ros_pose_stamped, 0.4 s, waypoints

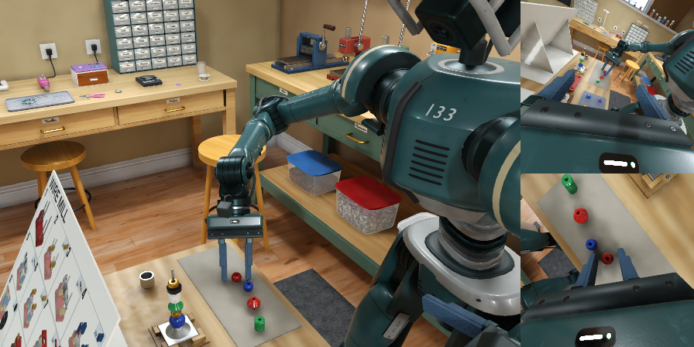R 399 -123 17, 12 47 -87, 97 -24 0, 37. L 337 314 246, 24 -96 -17, -95 -27 17, 110. Base. Camera 597 636 630, -28 -85 -44, -95 31 0
right_pose: {position: {x: 0.3989, y: -0.1233, z: 0.0166}, orientation: {x: -0.763, y: -0.595, z: -0.201, w: 0.154}}
right_gripper: {position: 0.0367}
left_pose: {position: {x: 0.3374, y: 0.3139, z: 0.2456}, orientation: {x: 0.641, y: -0.416, z: 0.474, w: 0.438}}
left_gripper: {position: 0.1100}
base: {forward: 0.0000, left: 0.0000, turn_left: 0.000}

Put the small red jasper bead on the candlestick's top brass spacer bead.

right_pose: {position: {x: 0.3989, y: -0.1233, z: 0.0156}, orientation: {x: -0.763, y: -0.595, z: -0.201, w: 0.154}}
right_gripper: {position: 0.0097}
